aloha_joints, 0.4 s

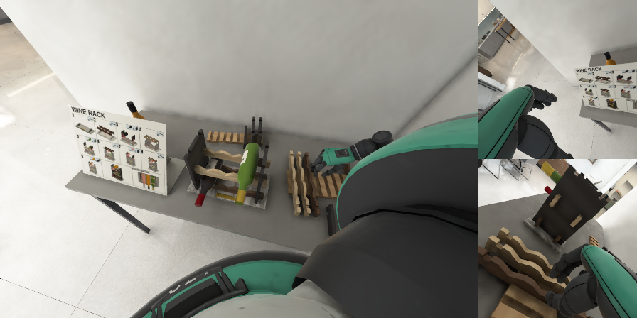R joints -23 39 38 82 91 -88 -95, 267 -496 98, 9 13 -99, 53 83 16, 20, tips 15 29 125, 24 64 126, 6 64 125, -10 40 66, -22 39 59. L joints 71 49 -16 97 57 -114 17, 484 355 567, 0 0 -100, -100 0 0, 96, tips 15 12 123, 21 -106 124, 4 -106 125, -13 -107 122, -28 -104 102. Torso joints 365. Base. Head -27 50. Camera 80 -35 657, 55 -29 -78, -45 -89 1
[1.239, 0.860, -0.274, 1.694, 0.987, -1.992, 0.299, 1.00, 0.015, 0.012, 0.123, 0.021, -0.106, 0.124, 0.004, -0.106, 0.125, -0.013, -0.107, 0.122, -0.028, -0.104, 0.102, -0.406, 0.674, 0.658, 1.433, 1.594, -1.528, -1.654, 0.21, 0.015, 0.029, 0.125, 0.024, 0.064, 0.126, 0.006, 0.064, 0.125, -0.010, 0.040, 0.066, -0.022, 0.039, 0.059, 0.365, 0.000, 0.000, 0.000, -0.470, 0.873]

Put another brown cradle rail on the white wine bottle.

[1.239, 0.860, -0.275, 1.694, 0.988, -1.992, 0.299, 1.00, 0.015, 0.012, 0.123, 0.021, -0.106, 0.124, 0.004, -0.106, 0.125, -0.013, -0.107, 0.122, -0.028, -0.104, 0.102, -0.336, 0.682, 0.586, 1.349, 1.584, -1.516, -1.691, 0.21, 0.015, 0.029, 0.125, 0.024, 0.064, 0.126, 0.006, 0.065, 0.125, -0.010, 0.040, 0.066, -0.021, 0.039, 0.059, 0.365, 0.000, 0.000, 0.000, -0.468, 0.872]
